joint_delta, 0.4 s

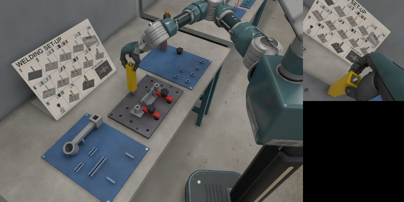R joints 93 71 -92 120 51 -80 83, 530 -295 196, 8 1 -100, 87 -50 6, 26, tips 14 25 124, 23 65 126, 6 66 125, -10 42 56, -22 42 51. Torso joints 684. Base. Camera 399 471 860, 3 -65 -76, -100 -6 1

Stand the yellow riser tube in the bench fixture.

R468502459498452549534485t503528491i498484495m499486494r500500501l501499501 T501 B500500500
